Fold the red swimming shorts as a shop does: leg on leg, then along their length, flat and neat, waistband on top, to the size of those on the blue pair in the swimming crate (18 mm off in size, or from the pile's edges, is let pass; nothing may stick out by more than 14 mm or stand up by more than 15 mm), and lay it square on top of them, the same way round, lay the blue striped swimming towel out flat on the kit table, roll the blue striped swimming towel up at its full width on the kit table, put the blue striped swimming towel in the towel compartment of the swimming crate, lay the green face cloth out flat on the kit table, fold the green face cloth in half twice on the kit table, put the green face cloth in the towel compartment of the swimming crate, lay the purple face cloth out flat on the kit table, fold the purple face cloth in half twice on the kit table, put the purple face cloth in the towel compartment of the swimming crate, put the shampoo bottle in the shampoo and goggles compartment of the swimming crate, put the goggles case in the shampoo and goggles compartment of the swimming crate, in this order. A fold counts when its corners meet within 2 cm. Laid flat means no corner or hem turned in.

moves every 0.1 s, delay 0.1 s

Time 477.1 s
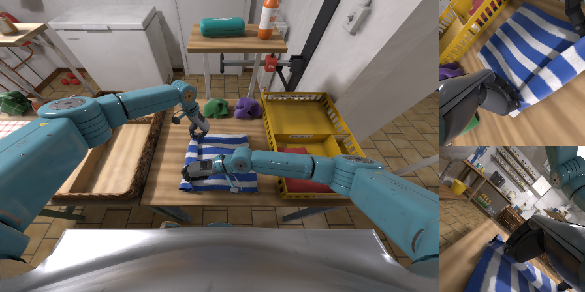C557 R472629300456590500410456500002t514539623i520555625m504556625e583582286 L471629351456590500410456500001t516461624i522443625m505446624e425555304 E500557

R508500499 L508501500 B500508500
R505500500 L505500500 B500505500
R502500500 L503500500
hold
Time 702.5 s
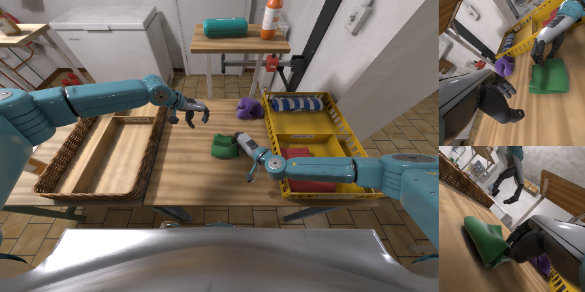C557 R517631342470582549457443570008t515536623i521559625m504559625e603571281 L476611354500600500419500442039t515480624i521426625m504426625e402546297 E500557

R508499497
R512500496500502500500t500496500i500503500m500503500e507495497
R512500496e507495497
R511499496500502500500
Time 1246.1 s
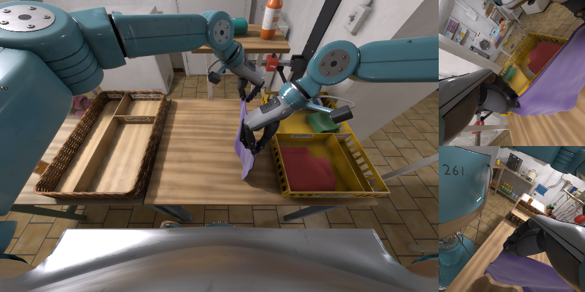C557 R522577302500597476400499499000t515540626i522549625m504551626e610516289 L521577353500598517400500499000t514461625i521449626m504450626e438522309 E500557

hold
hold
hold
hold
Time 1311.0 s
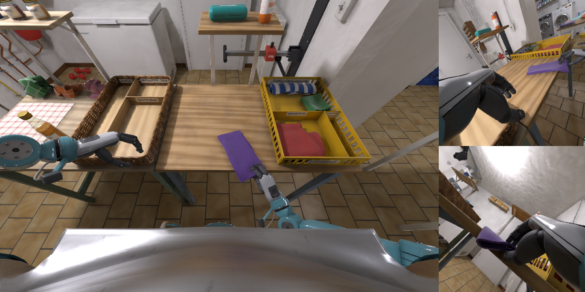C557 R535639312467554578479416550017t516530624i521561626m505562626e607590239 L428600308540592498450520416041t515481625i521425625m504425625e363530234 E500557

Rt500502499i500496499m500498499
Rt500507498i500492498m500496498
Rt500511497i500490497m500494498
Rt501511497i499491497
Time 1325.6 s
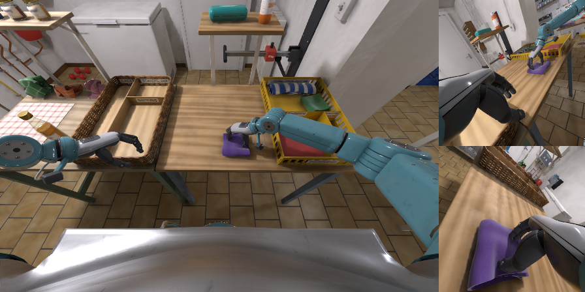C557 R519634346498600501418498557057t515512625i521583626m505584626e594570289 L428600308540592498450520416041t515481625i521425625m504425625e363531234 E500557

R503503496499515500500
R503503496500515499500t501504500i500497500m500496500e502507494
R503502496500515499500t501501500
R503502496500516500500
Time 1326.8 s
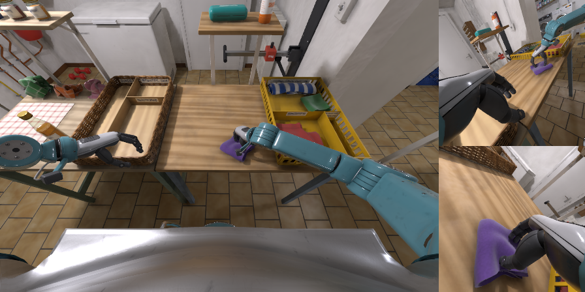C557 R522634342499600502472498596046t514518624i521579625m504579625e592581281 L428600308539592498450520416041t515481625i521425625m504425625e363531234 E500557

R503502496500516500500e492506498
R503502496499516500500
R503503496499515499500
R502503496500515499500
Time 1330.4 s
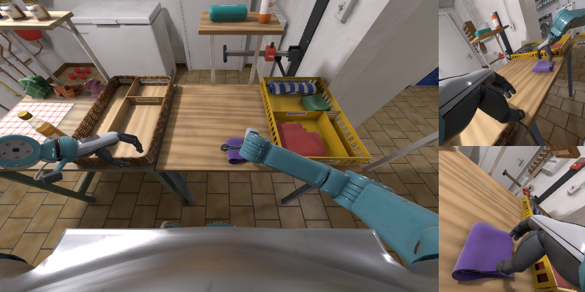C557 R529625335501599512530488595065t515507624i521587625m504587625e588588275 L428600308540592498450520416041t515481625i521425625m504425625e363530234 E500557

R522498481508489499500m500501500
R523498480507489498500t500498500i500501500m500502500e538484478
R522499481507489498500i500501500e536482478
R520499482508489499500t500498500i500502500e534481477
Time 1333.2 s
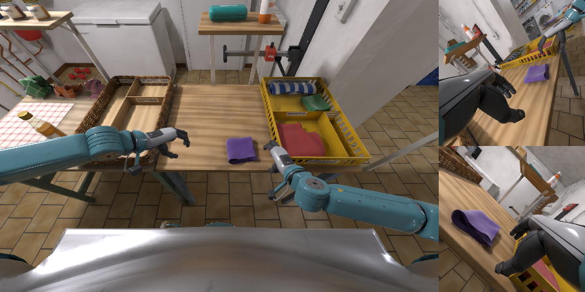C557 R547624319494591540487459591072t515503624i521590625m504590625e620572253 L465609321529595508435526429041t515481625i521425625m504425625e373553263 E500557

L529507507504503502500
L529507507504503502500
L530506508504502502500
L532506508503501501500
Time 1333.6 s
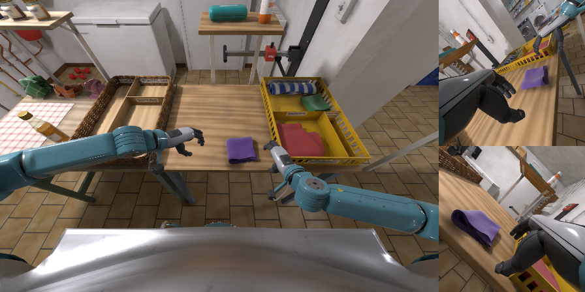C557 R547624319494591540487459591072t515503624i521590625m504590625e621572253 L477612324526596512431527433041t515481625i521425625m504425625e381562271 E500557

L534506508502501500500
L535507508502501500500
L537506508503501500500
L538506508
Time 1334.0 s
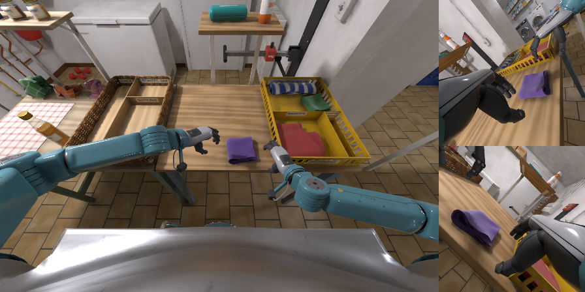C557 R547624319494591540487459591072t515503624i521590625m504590625e620572253 L492614328526595515430529435041t515481625i521425625m504425625e392570278 E500557

L537506508503500500500e533513514
L536506507
L533506507503501500500
L530507506
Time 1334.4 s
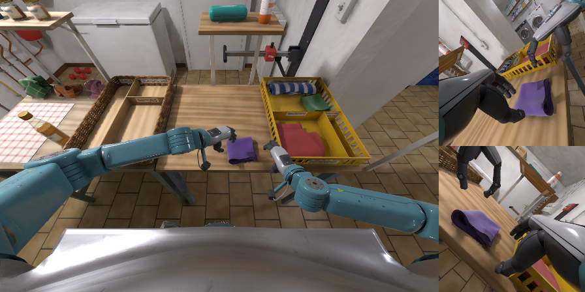C557 R547624319494591540487459590072t515503624i521590625m504590625e620572253 L508617331526595517429531437041t515481625i521425625m504425625e407576285 E500557

L526507505502501500500
L521507504503500500500
L515508503503500500500
L509508502
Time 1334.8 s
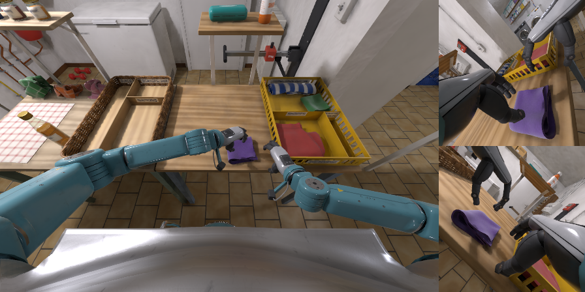C557 R547624319494591540487459591072t515503624i521590625m504590625e620572253 L518620334526594521428533438041t515481625i521425625m504425625e417580287 E500557

L504509501501501500500
L502511500
L500512499
L500512499
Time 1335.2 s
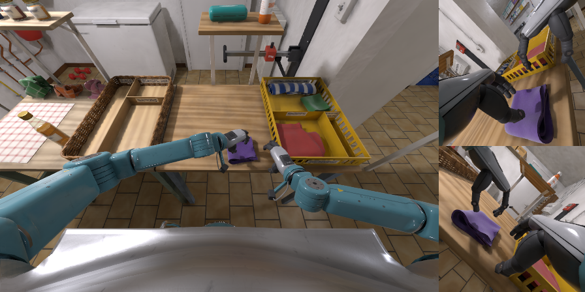C557 R547624319494591540487459590072t515503624i521590625m504590625e620572253 L520624334526594522428534440041t515481625i521425625m504425625e420582286 E500557

L500510500
L500507501
L500504500
hold
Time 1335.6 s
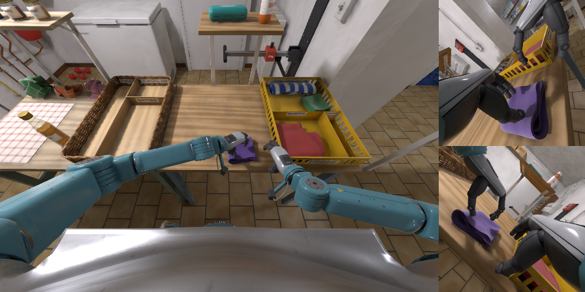C557 R547624319494591540487459591072t515503624i521590625m504590625e620572253 L520628334526594522428534440041t515481625i521425625m504425625e421584285 E500557

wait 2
L499501500
L498502500
L497502500
L497501500
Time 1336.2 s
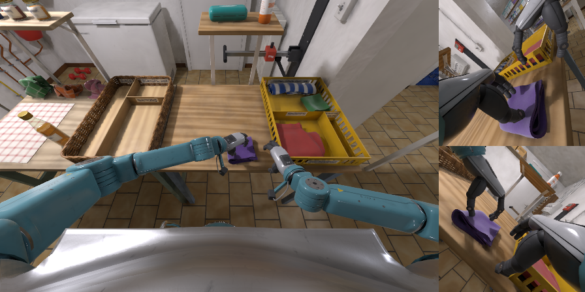C557 R547624319494591540487459590072t515503624i521590625m504590625e620572253 L519629334526594522428534440041t515481625i521425625m504425625e421584284 E500557

L496500500
L495500500
L496500500
L497500500
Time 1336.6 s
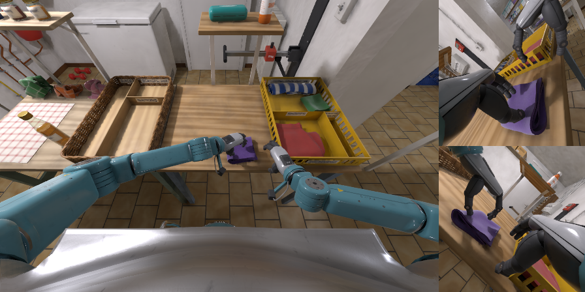C557 R547624319494591540487459590072t515503624i521590625m504590625e620572253 L517629334526594522428534440041t515481625i521425625m504425625e419584284 E500557

L497500500
hold
L499500500
hold
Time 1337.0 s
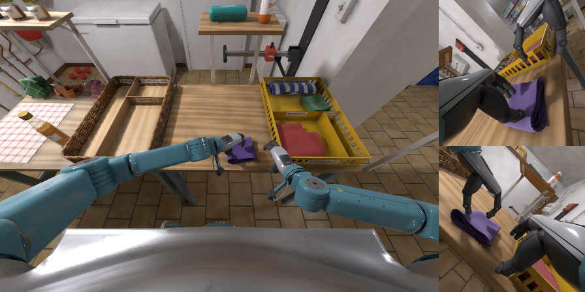C557 R547624319494591540487459590072t515503624i521590625m504590625e620572253 L516629334526594522428534440041t515481625i521425625m504425625e418584284 E500557

hold
R499505513t500501500i500499500
R498511525500501500500t500505500i500496500m500498500
R498513529500502500500t500502500i500497500
R497512524500502500500t500506500i500493500m500493500
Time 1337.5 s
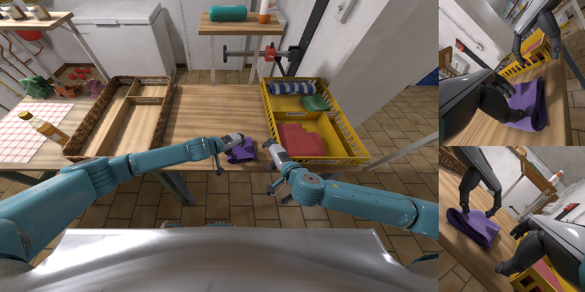C557 R547626324494591540488459591070t515505624i521589625m504590625e618573255 L516629334526594522428534440041t515481625i521425625m504425625e418584284 E500557

R497509518m500489500
R497508513500501500500i500495500m500495500
R496508508t500504500i500495500m500495500
R495507504t500504500
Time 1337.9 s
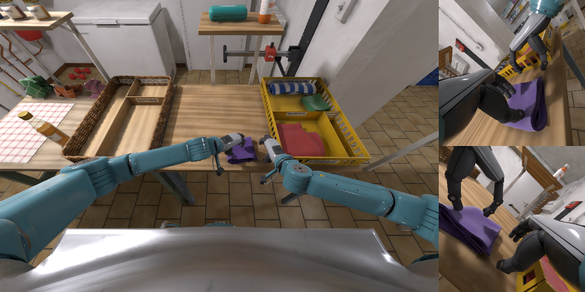C557 R546631333495591540490460591057t515510624i521582625m504581625e614577259 L516629334526594522428534440041t515481625i521425625m504425625e418584284 E500557

R495505502t500504500
R494503501t500502500i500498500
R495502501t500506500i500495500m500497500e496502505
R495501501t500501500i500499500m500499500
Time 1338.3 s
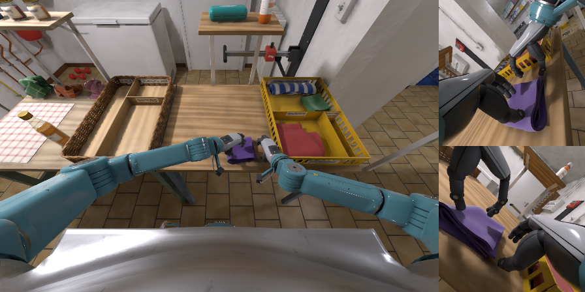C557 R543633334495591540490460591049t515514624i521578625m504579626e612579260 L516629334526594522428534440041t515481625i521425625m504425625e418584284 E500557

R495500501i500501500
R494500500m500501500
R494500499
R495500500
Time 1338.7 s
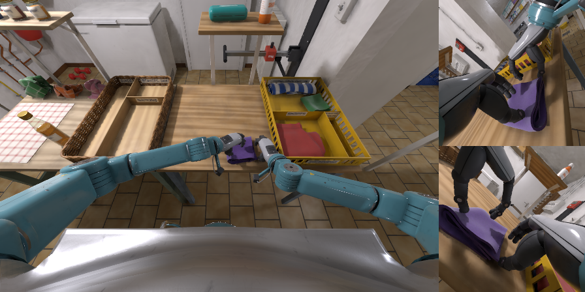C557 R541633334495591540490460591047t515515624i521577625m504578625e610580261 L516629334526594522428534440041t515481625i521425625m504425625e418584284 E500557

R496500500
R496500500
R497500500
R498500500
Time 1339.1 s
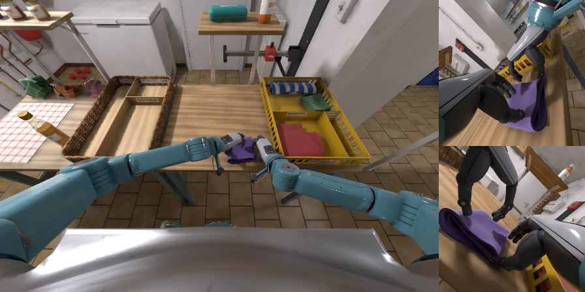C557 R539633334495591540490460591048t515515624i521578625m504578625e609581262 L516629334526594522428534440041t515481625i521425625m504425625e418584284 E500557

hold
hold
hold
R504500500
R508499499
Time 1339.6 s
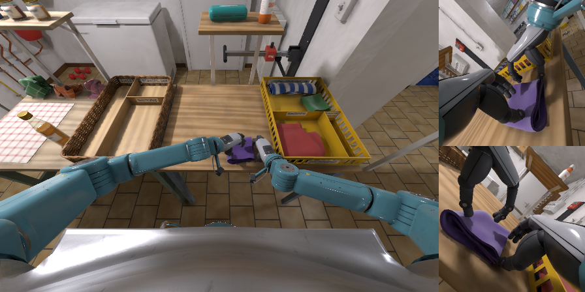C557 R539633334495591540490460591048t515515624i521578625m504578625e608582262 L516629334526594522428534440041t515481625i521425625m504425625e418584284 E500557

R508499499
R506498498i500501500m500501500
R505495496
R504492494t500499500i500502500m500501500 L500499500
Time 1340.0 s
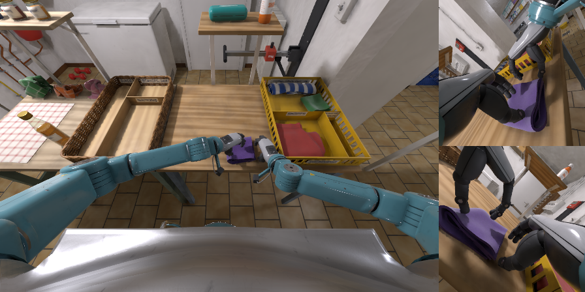C557 R542633334495591540490460591048t515515624i521578625m504578626e611580261 L516629334526594522428534440041t515481625i521425625m504425625e418584284 E500557

R503488492m500501500 L500494500
R503485490t500498500m500501500 L499488500
R502486491i500501500m500501500 L499484500e496493506
R501490493 L499482499e495492506
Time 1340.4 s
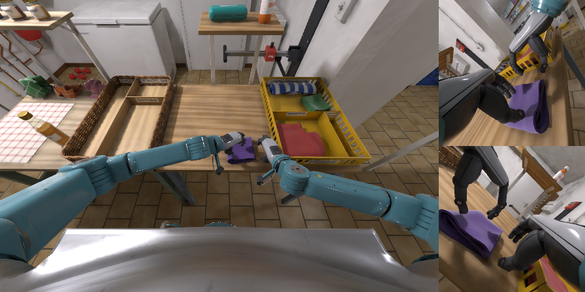C557 R543628330495591540490460591050t515514624i521579625m504579626e614578259 L516626334526594522428534439041t515481625i521425625m504425625e418583284 E500557

L495484498499499499500e492493504
L488487497498498499500
R500500500 L478489496498497499500
L471489494498497499500
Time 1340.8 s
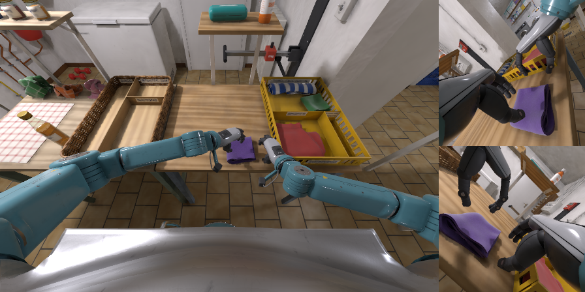C557 R543625328495591540490460591052t515513624i521580625m504580626e615576258 L514620333526594521429534438041t515481625i521425625m504425625e414580286 E500557

L468491492497498500500
L469493492497498500500
L476495495497498499500
L483497496497498499500
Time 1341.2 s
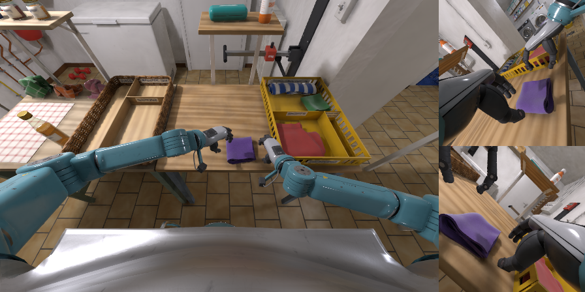C557 R544625329495591540490460591052t515513624i521580625m504580626e615576258 L500615329527595518432532434041t515481625i521425625m504425625e400576280 E500557

L491498498
hold
hold
hold
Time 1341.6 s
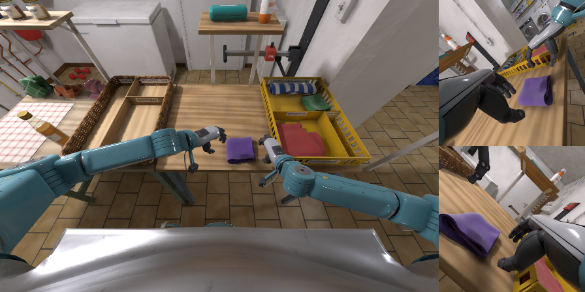C557 R544625329495591540490460591052t515513624i521580625m504580626e615576258 L496614329527595517433531432041t515481625i521425625m504425625e398575280 E500557

R493500497499501500500t500498500i500502500m500502500 L490497496499499500500
R486500495499502500500m500503500e490508507 L479493492498499500500
R483500494499502500500t500496500i500504500m500504500 L474491490497499499500
R484500494499502500500t500498500i500502500m500502500 L474491491497499499500
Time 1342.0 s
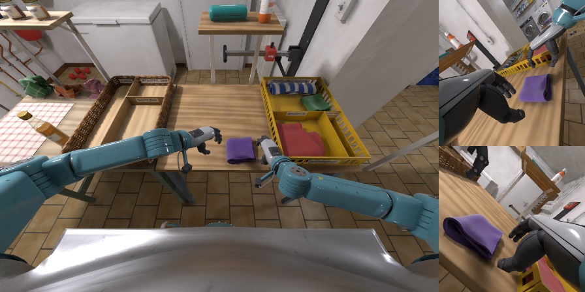C557 R540625327496592539492461591055t515512624i521582625m504582625e613578260 L491613326527595515434530431041t515481625i521425625m504425625e394573278 E500557

R486502494498502500500t500496500i500504500m500504500 L474492491497498499500
R487502495498502499500t501498500i500502500m500502500 L473493491497498500500e477481487
R488502495498502499500t501496500i500504500m500504500 L473493491497499500500
R490502495498502500500i500502500m500502500 L473493491497499499500
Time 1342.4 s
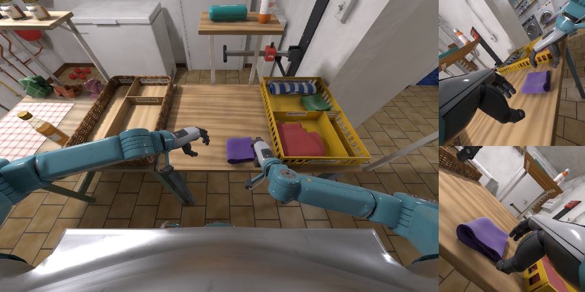C557 R534626325498593537494463593062t515508624i521585625m504586625e608583261 L480609322528595512436528428041t515481625i521425625m504425625e384567272 E500557

R491503496499502500500t500495500i500504500m500504500 L472493491497499499500
R492503496499502500500t500498500i500502500m500502500 L472493491497499500500
R493504497498502500500t500496500i500504500m500504500 L471494492497499500500
R495504497498502500500 L471494492497498499500
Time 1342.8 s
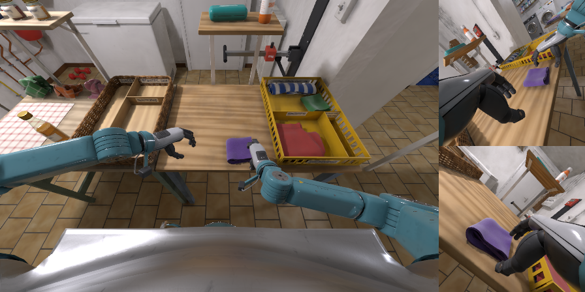C557 R530627323499594535497465594070t515504625i521590625m504590625e602587262 L466606318529595508438525426041t515481625i521425625m504425625e374556262 E500557

R497504497499503500500t500495500i500505500m500505500 L470494492496498498500
R497505497499502500500t500497500i500503500m500503500 L470494492496498497500
R499508498t500496500i500504500m500504500 L470495492496497497500
R500513498t500497500 L469496492496497497500
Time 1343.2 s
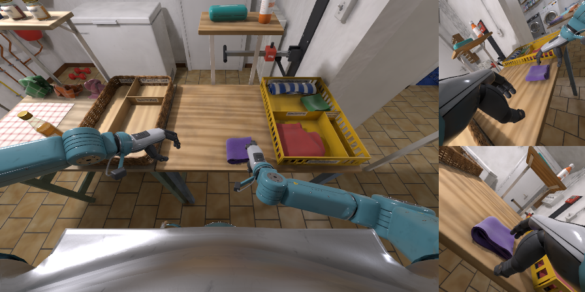C557 R529629322500594533500467594079t515500625i521594625m504594626e600588262 L455604315531595505441524423041t515481625i521425625m504425625e368548255 E500557

R500516498t500497500i500503500m500503500 L468496492496497497500
R499516498 L468496493496497497500
R500513499499500500500e498501501 L468496493496497497500
R500509500m500501500 L467496493496497497500
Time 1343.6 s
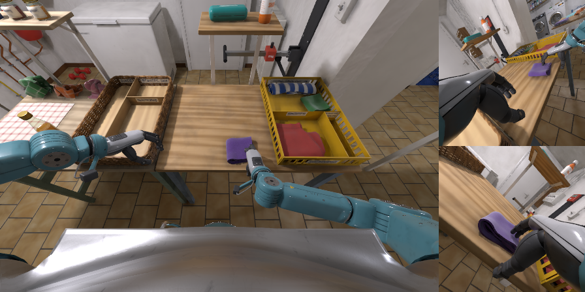C557 R529636321500594533500467594086t515496624i521597625m504597626e600590260 L442602311536593501445522419041t515481625i521425625m504425625e365538244 E500557

R500506500 L466497493496497497500
R500505500499500500500 L469497494496497497500
L481498496
L493499499
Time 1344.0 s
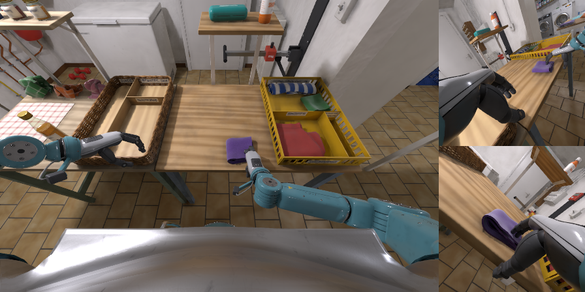C557 R529638321500595532500468595087t515496624i521598625m504598625e599590261 L429600308539592498450520416041t515481625i521425625m504425625e363531235 E500557

hold
hold
R501503497503500500500
R501505495506500500500t500505501i500497501m500498500
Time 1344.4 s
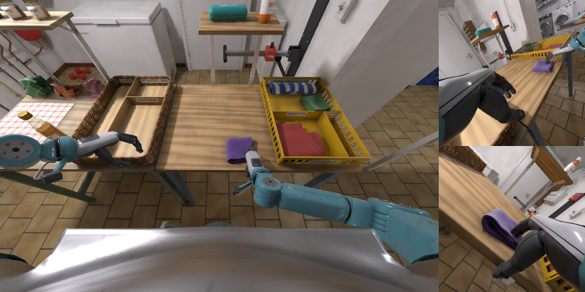C557 R529638321500595533500467595087t515496624i521598625m504598625e599590261 L428600308539592498450519416041t515481625i521425625m504425625e363530234 E500557

R500505493508500500500t500502500i500497500
R500505492508500500500t500502500m500499500
R500505492508500500500t500506501i500495501m500498500
R500504493508500500500t500501500i500496500m500496500
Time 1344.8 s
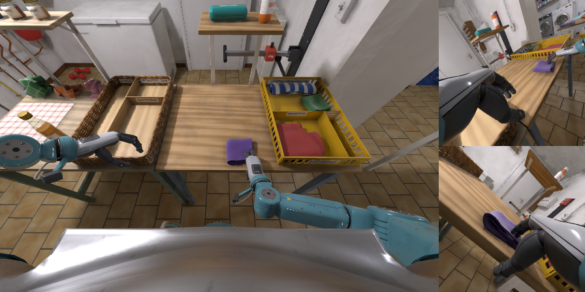C557 R529639318500590544500456590083t515499625i521597625m504598625e599591256 L428600308539592498450519416041t515481625i521425625m504425625e363530234 E500557

R500504492508500500500t500502500i500496501m500498500
R500505492508500500500t500497499i500499500m500498500
R500505492510500500500t500499499i500498500m500499500
R500504492511500500500t500501500i500496500m500498500
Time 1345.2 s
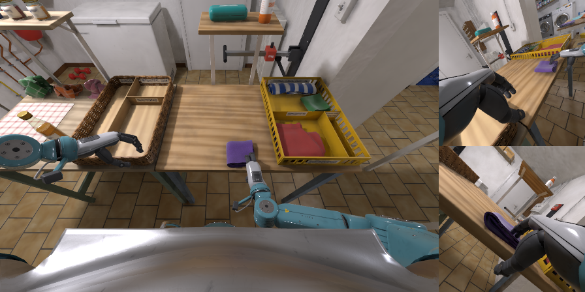C557 R529640316500584555500445584080t515501625i521596625m504596625e598593253 L428600308539592498450519416041t515481625i521425625m504425625e363530234 E500557

R500504492511500500500t500501500i500498500e495504495
R500503493511500500500t500505500i500494500m500495500
R500503494511500500500t500504500m500495500
R500503494512500500500t500504500i500494500m500493500
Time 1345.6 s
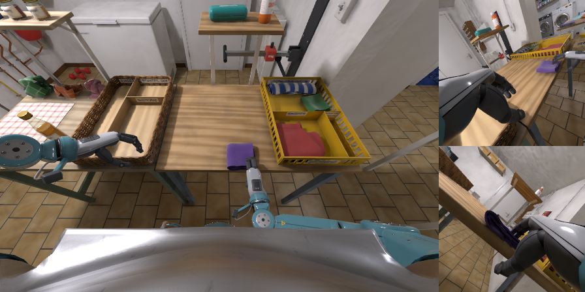C557 R529641313500572569500431572073t515504625i521592625m504592625e596596249 L428600308539592498450519416041t515481625i521425625m504425625e363530234 E500557

R499503494513500500500t500504500i500494500
R499503494514500500500i500494500m500495500
R500503495514500500500t500504500i500494500m500495500
R500503495514500500500t500504500i500494500m500495500
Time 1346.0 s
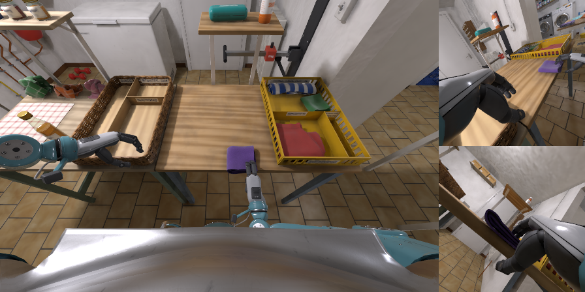C557 R529642312499559581500419559064t515508625i521587625m504587625e593598247 L428600308539592498450519416041t515481625i521425625m504425625e363530234 E500557

R500503497514500500500i500494500m500495500
R500502498513500499500t500504500i500494500m500495500
R500501499508500500500t500504500m500495500
R500501499t499500500i500499500m499500500
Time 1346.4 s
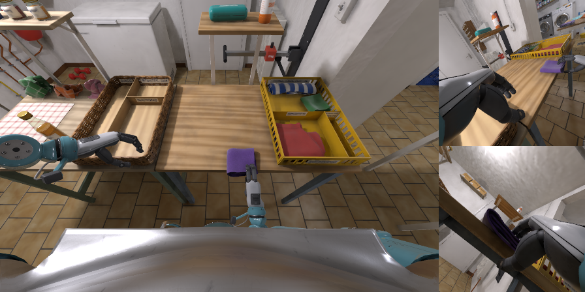C557 R529642311499542591500409542055t515512625i521582625m504582625e587600247 L428600308539592498450519416041t515481625i521425625m504425625e363530234 E500557

Rt500504500i500496500m500498500
Rt500501500i500498500
Rt500503500i500497500m500498500
Rt500508499i500494500m500496500
R500500500501500500500t500503500i500495500m500495500
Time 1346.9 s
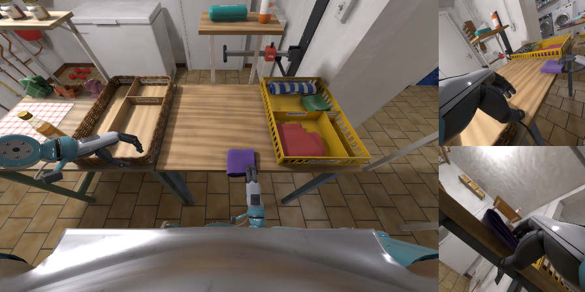C557 R529642311499541591500409541048t515517624i521580625m504580625e586601247 L428600308539592498450519416041t515481625i521425625m504425625e363530234 E500557

R500500501503501500500t500502500i500497500m500498500
R500500501506500500500m500498500
R500500501507500500500t500502500i500495500m500495500
R500499501507500500500t500504500
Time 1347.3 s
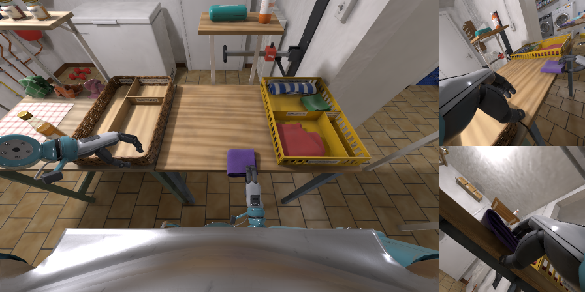C557 R529642311499536593500407536045t515519624i521578625m504578626e584601247 L428600308539592498450519416041t515481625i521425625m504425625e363530234 E500557

R500498500t500504500i500495500m500494500
R500497500500500500500t500504500i500494500m500494500
R500496500498500500500t500504500i500494500m500494500
R500496500498500500500t500504500i500494500m500494500
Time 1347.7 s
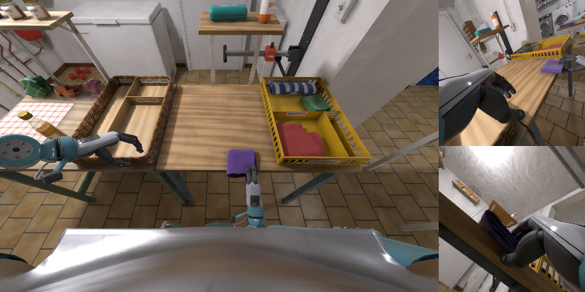C557 R529640311500532595500405532035t515523624i521573626m504572626e583602247 L428600308539592498450519416041t515481625i521425625m504425625e363530234 E500557

R500496500498500500500t500504500i500493500m500494499
R500496500497500500500t500502499i500497499m500498499
R500497500t500507498i500494498m500496498
R500498500498500500500t500512497i500491497m500495498
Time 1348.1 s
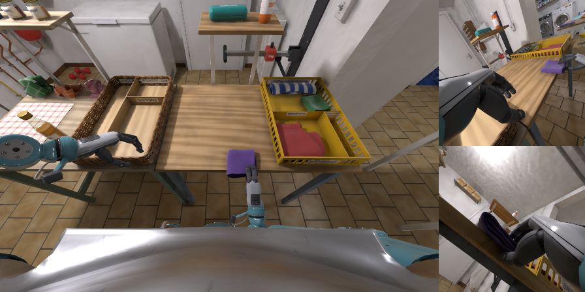C557 R529639311500536593500407536025t516527624i521568625m504568625e585601247 L428600308539592498450519416041t515481625i521425625m504425625e363530234 E500557

Rt501512497m500495499
Rt501508498
Ri499494499
Rm500497499
